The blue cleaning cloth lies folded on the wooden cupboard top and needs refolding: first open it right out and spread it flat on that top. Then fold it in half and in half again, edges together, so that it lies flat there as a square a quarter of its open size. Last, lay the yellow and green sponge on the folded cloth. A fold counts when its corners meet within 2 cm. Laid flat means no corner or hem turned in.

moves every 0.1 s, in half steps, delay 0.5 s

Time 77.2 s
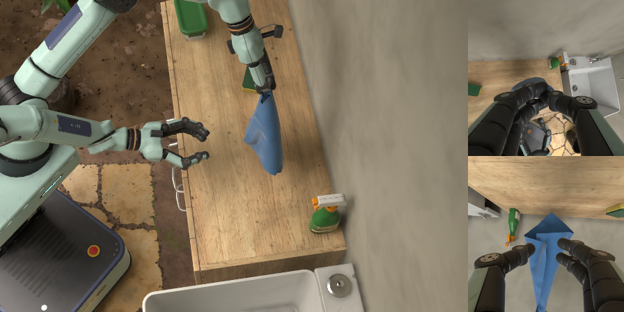C564 R483872443594532510489502599039t500469677i515530678m485531678e368782406 L524807450534590471511466407000t500500672i515494676m485497675e432787506

hold
hold
hold
Lt500487493i500513494m500512494
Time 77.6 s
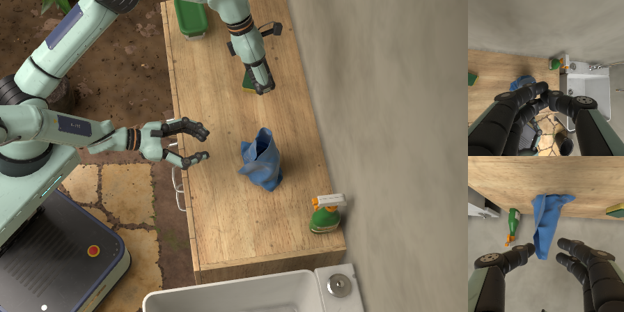C564 R483872443594532510489502599039t500469677i515530678m485531678e368782406 L525807450534590472523463410000t500501672i515495676m485497675e432787506

Lt500493496i500508496m500507497
Lt500498499i500504498m500502499
Lt500504501i500499500m500498501
Lt500508503i500496502m500494502
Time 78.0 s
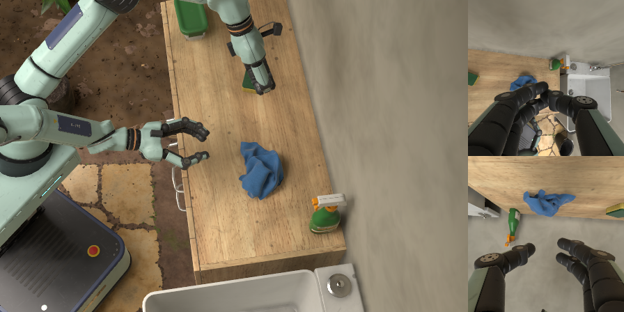C564 R483872443594532510489502599039t500469677i515530678m485531678e368782406 L525807450534590472523463410000t500501672i515495676m485497675e432787506

hold
R499502496499500502500 L499512497502508501500t500510503i500494502m500491503
R499504491501498504500 L497532495506522500500t500521504i500484502m500481504
R498508487500498506500 L498548493508532500500t500527502i500475501m500474502
R498510485500500508500 L500554494510534501500t500526501i500476500m500475500
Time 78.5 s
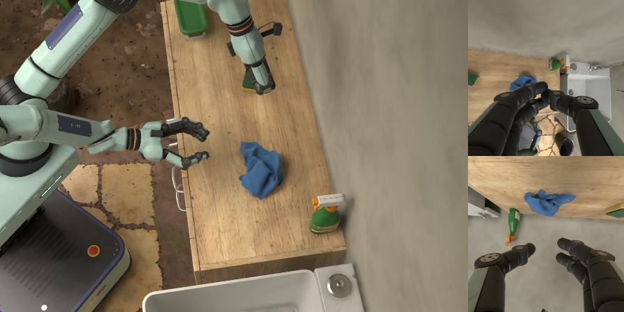C564 R483872443594532510489502599039t500469677i515530678m485531678e368782406 L525807450534590472523463410000t500503672i515494677m485496676e432787506

R498512485500500508500 L498554493511534499500t500516500
R498510485500498506500 L497554491511534499500m500492499e515526505
R498510485500498506500 L499554491510534501500t500501500i500498499e516528501
R498510485500498508500 L499554491510536501500m500500499e515524498
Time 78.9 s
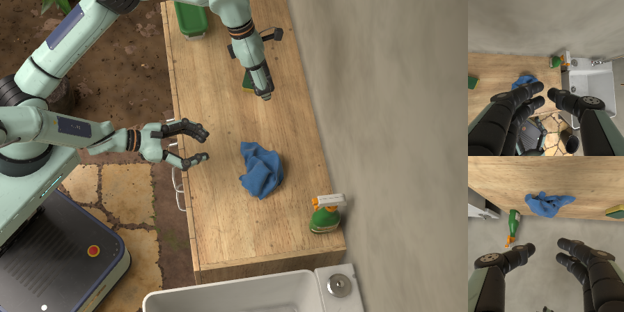C564 R483873441593535511488502599039t500469677i515530678m485530678e369782404 L524813449530591471510466406022t500523676i515479679m485479680e433789507

R497510484500500508500 L498552493509536499500m500501500e515522498
R496508486498500506500 L498552493509534499500
R498510487498498506500 L498554493510534501500t500499500
R500510485500498508500 L499554491510534501500
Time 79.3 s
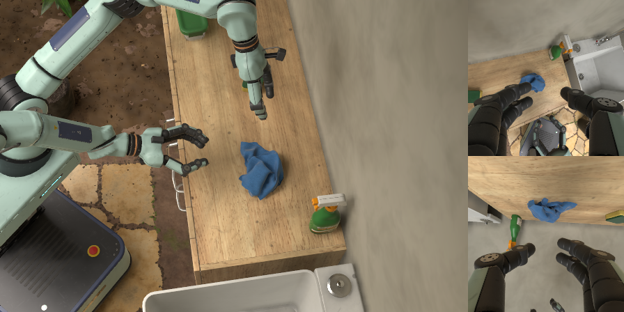C564 R483876438591540511487501599039t500469677i515530678m485530678e370781401 L524824447523593471486474404053t500539676i515464679m485463679e436794508

R498510485500500508500 L499552489511534499500i500501500m500501499
R496510486500500506500 L499552491511534499500
R498510487500498506500 L498552493511534499500m500501500e517522493
R500510485500498506500 L499554491511534499500
